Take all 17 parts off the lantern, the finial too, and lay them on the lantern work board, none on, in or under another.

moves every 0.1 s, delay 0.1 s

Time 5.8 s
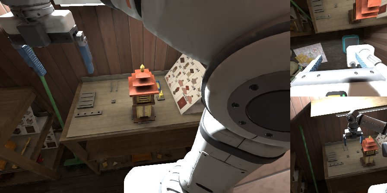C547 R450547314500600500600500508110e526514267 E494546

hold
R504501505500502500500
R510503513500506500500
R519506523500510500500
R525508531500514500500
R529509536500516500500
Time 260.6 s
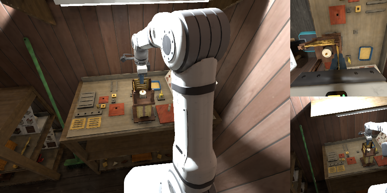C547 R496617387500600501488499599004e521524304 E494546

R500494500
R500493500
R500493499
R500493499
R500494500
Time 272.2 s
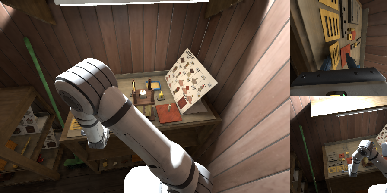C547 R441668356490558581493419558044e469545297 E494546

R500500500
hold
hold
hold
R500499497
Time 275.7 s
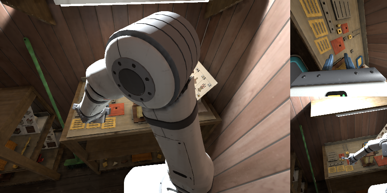C547 R448635352497579562513439578035e502521282 E494546

R506476509487508503500
R506476508486508504496
R506476508486508504500
R507476508487508504500
R507478508488508503500
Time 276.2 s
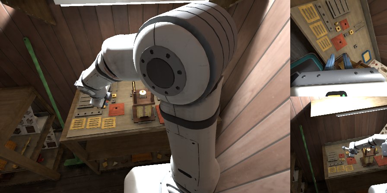C547 R451622357498591542528460587027e511518282 E494546

R508481508489510503497
R511485508492512503500
R513489508494514503500
R515491507495515502500
R515492507495515502500
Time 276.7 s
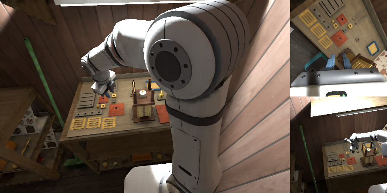C547 R456614361499596528548476585024e514518283 E494546

R515494507496515501500
R515494508496515501497
R515493508496515502507
R516493509495515502500
R516492508495515502500
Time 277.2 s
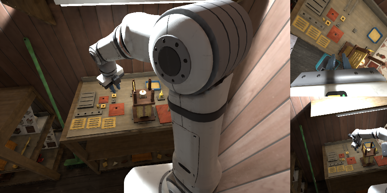C547 R464610365502598520569484570021e516518285 E494546

R515493507495515502500
R514493507496515502500
R514493506496515501497
R515492507495515501500
R514492507495515502496
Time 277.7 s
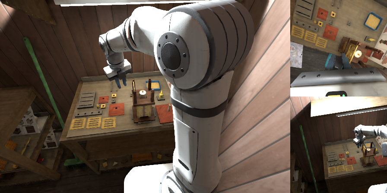C547 R472607368503599511586492551021e517518288 E494546

R515492508495515502500
R515492508496515502500
R515494508496514502500
R516497507496514502500
R518507505497515501500
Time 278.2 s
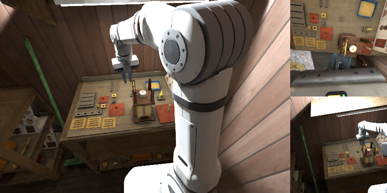C547 R479603372501600502596499527017e519519291 E494546

R519518503499514500500
R513527501
R506530500500503500500
R501526500
R500519500
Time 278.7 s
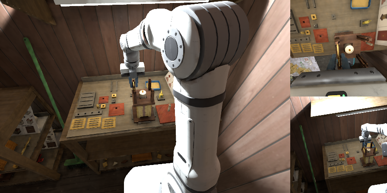C547 R486614373500600500599500512017e520520294 E494546

R500509500
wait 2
R500500500
R500500500500500500496
R499500500
hold
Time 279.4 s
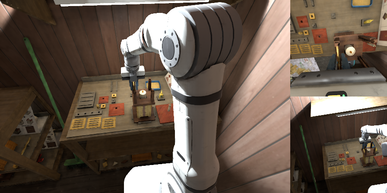C547 R486618373500600500599500512017e519521296 E494546

R499499499500500500496
hold
R500500500500500500497
hold
R500500500500500500497
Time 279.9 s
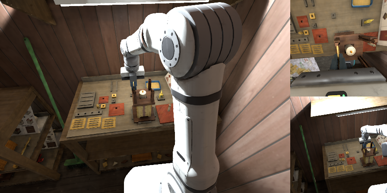C547 R485618373500600500599500512004e519521296 E494546

hold
hold
hold
hold
R500498500500500500506
R500496500
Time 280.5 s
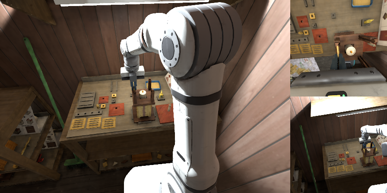C547 R485618373500600500599500512003e519521296 E494546

R500494500
R500494500
R500494500
R500494500
R500493499
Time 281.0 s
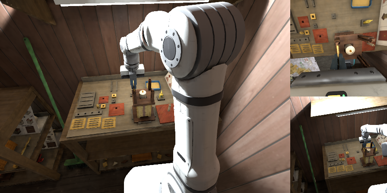C547 R485615373500600500599500512003e519520295 E494546

R500493499
R500493500
R500494500
R500494500
R500494500
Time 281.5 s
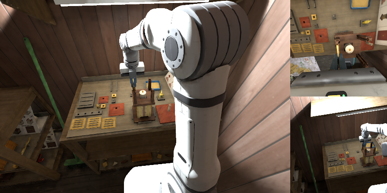C547 R485612373500600500599500512003e520520294 E494546

R500494500
R501494500
R501494500
R500494500
R500494500
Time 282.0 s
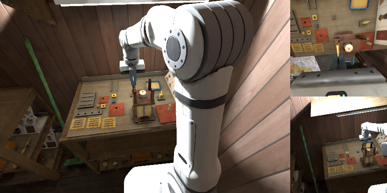C547 R485609373500600500599500512003e520519293 E494546

R500494500
R500493500
R500493500
R500494500
R500494500
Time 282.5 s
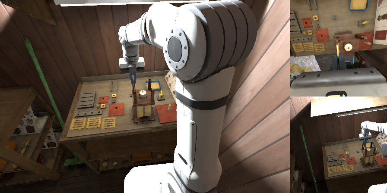C547 R485605373500600500599500512003e521519292 E494546

R500494501
R500494500
R500495500
hold
hold
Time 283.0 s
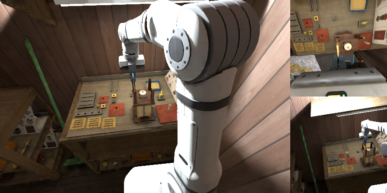C547 R485603373500600500599500512003e521519291 E494546

hold
R500499499
R500496499
R500494500
R500493500
R500494500
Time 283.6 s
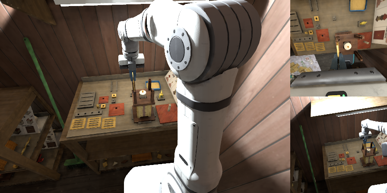C547 R485601373500600500599500512003e521519291 E494546

R500494500
R500494500
R501494500
R500494500
R500493499
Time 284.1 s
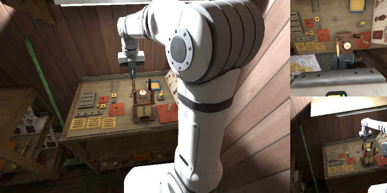C547 R485598373500600500599500512003e521519290 E494546

R499493499
R500493499
R500495500
hold
hold
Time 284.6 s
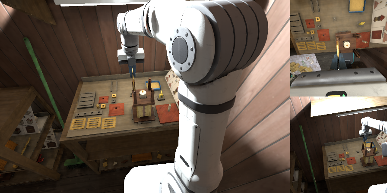C547 R485595373500600500599500512003e522518289 E494546

hold
R500491500
R498483500500499500500
R492484498500494500500
R486492497500489500500
R482498496500486500500
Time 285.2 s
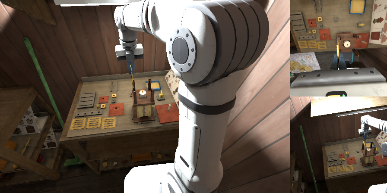C547 R483590373500600500599500517003e521518289 E494546

R482499496500485500500
R482499496500485500500
R482499495500486500500
R482499495500486500500
R482498495500486500500
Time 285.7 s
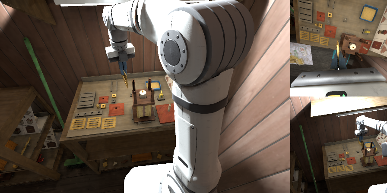C547 R474590371501600500591499541003e519519290 E494546

R482499496500486501500
R482500496500486501500
R483500496500486500500
R483500495500486500500
R484503495500486500500
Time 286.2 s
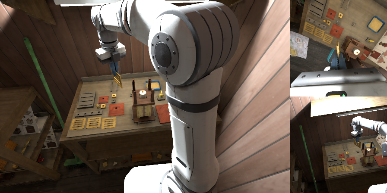C547 R465589369500600501578499563003e515520291 E494546

R485505495500486500500
R487508495502486499500
R488510496504487499500
R490513495506487499500
R492514495507488498500
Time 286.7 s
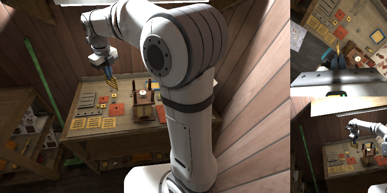C547 R458593366501600504560496580003e512520291 E494546

R493516494508488498500
R492518494508488498500
R493519494508488498500
R494520495508488498500
R494520495508488498500
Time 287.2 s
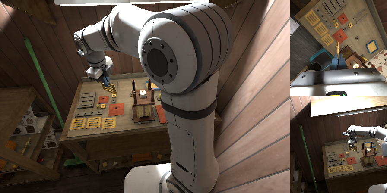C547 R454602364503598518542482589003e512519287 E494546

R494520494508488498500
R494520494507489498500
R494520494507489498500
R494520494508488498500
R493519494508488498500
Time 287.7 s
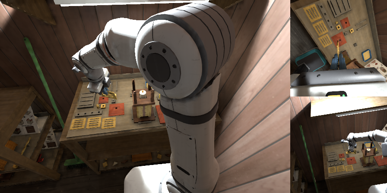C547 R451613361502595532522469593003e511519284 E494546

R493519494508488498500
R493520495507488498500
R494521495508488498500
R495520495508489498500
R498520495508489498500
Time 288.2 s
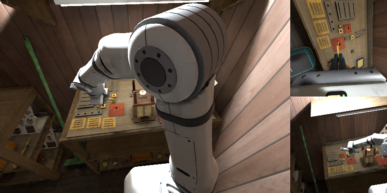C547 R447623358497589545501455590003e509519283 E494546

R503522496509490498500
R510524497511494500500
R515525497513498501500
R520526498513500502500
R522528500514500502500
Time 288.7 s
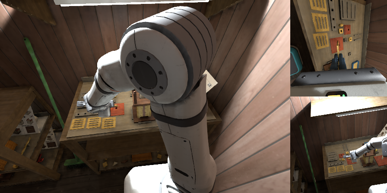C547 R451635356493580560490440579003e506520283 E494546

R524528501514500502500
R524528501514500502500
R522529500514500502500
R519530499514500502500
R512532499509500502500
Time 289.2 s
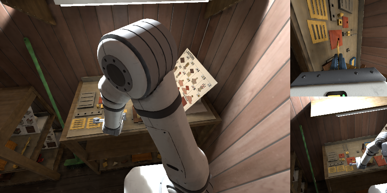C547 R463650356491563577492422562003e497525290 E494546

R507532499
R503527499
R501519499
R499510500
R500504500
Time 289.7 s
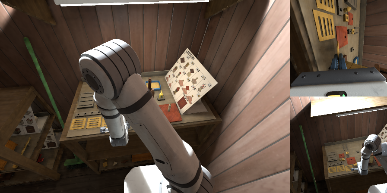C547 R466663356490558581493419558003e482536301 E494546

hold
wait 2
R500500500
R500501500
R499502500
R499503501
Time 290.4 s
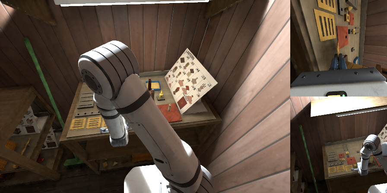C547 R466664356490558580493419558003e481537302 E494546

R500503501
R501503500
R501503500
R500503500
R499503500
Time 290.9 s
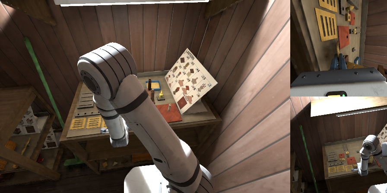C547 R466666356490559580493419558003e480539303 E494546

R499503500
R500503500
R500502500
R500502500
R500503499
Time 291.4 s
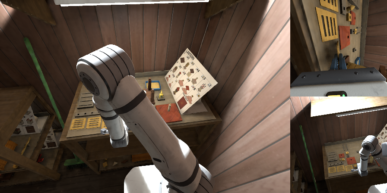C547 R466667356490558581493419558003e479540303 E494546

R500500500
hold
hold
hold
hold
hold
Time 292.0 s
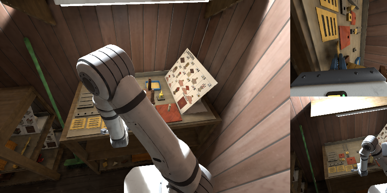C547 R466667356490558581493419558003e479540304 E494546

R500500500500500500514
R500500500500500500511
hold
hold
R500499500500500500510
hold
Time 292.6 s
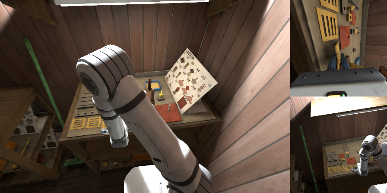C547 R466667356490558581493419558014e479540304 E494546

hold
hold
R500500500500500500511
hold
hold
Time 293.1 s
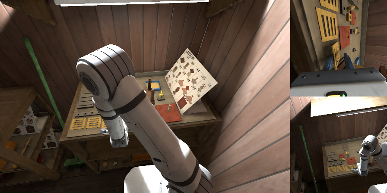C547 R466667356490558581493419558035e479540303 E494546

hold
R501500499500500500511
hold
R500500500
hold
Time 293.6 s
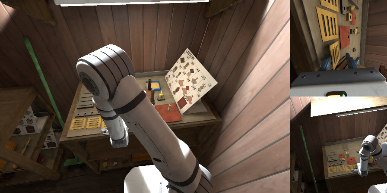C547 R466667356490558581493419558046e479540303 E494546

R500500500500500500511
hold
R500500500500499500513
hold
R500500500500500500500
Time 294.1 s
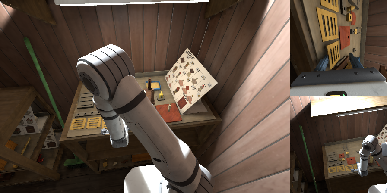C547 R466667356489558580493419558068e479540304 E494546

hold
hold
hold
R501499497
R501499494
R501499492
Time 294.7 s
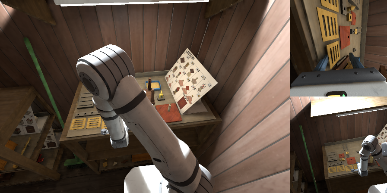C547 R466667355490558580493419558068e479540303 E494546

R501499493
R501498494499500500500
R501497494498500500500
R501495495497500499500
R500494496497500499500
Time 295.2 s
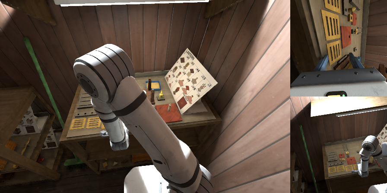C547 R466666352490560579493420559068e479539301 E494546

R500493497497500499500
R501493497496500500500
R501493497496500500500
R501493497496500500500
R500493497496500499500
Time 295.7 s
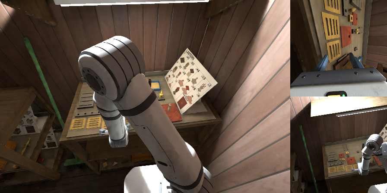C547 R466663350490565576492424564068e484534297 E494546

R500494498497500499500
R500496499
R500499499499500500500
hold
hold
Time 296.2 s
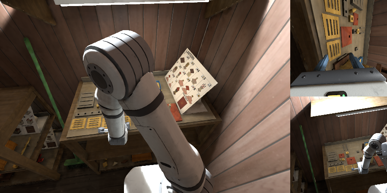C547 R467661349491568573492426567068e488530295 E494546

R500493501497500500497
R499487502495500499496
R499479502492500498500
R499476502490500498496
R498473502488500498500
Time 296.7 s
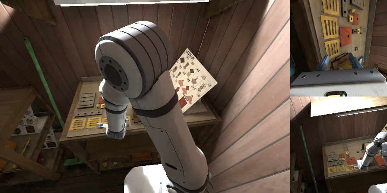C547 R466655350492574567490433573060e495526292 E494546

R499472503488500499496
R499472503488500499500
R500474503489500499496
R501475504489500498500
R502475505489500498496
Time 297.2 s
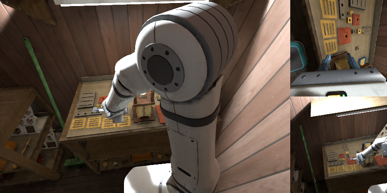C547 R466641352493586551490449585052e511519283 E494546

R503474505489500498500
R504474504488499498496
R504473504488499498500
R503472504488500499496
R502471504488500499500
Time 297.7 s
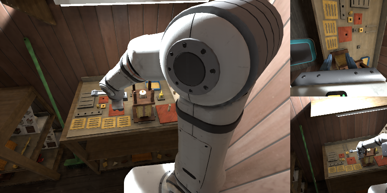C547 R468627354496594533488467594040e518516279 E494546

R502471504488500498496
R506474505488500498500
R512476507489500498496
R522478509490500499500
R530480510491500499497
